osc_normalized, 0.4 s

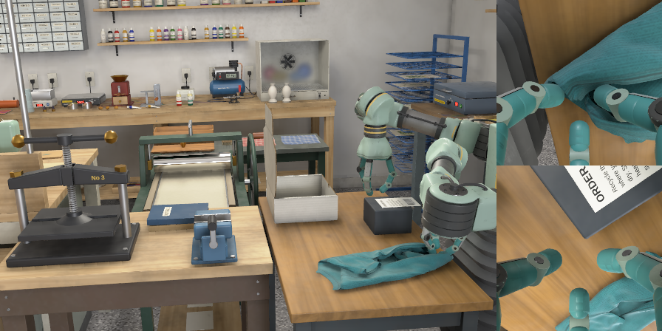R 419 -147 143, 0 0 -100, -41 91 0, 34, tips 0 -25 147, 22 13 146, -22 13 147. L 300 40 39, 1 0 -100, 91 41 1, 30, tips 0 23 147, 20 -11 146, -20 -11 146. Base. Camera 853 1266 622, -6 -96 -27, -100 7 -3

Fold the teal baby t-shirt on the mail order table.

[0.000, 0.000, 0.000, 0.000, 0.000, 0.000, 0.52, 0.000, 0.000, 0.000, 0.000, 0.000, 0.000, 0.000, 0.000, 0.000, 0.022, 0.015, 0.170, 0.000, 0.000, 0.000, 0.58, 0.000, 0.000, 0.000, 0.000, 0.000, 0.000, 0.000, 0.000, 0.000, 0.000, 0.000, 0.000]
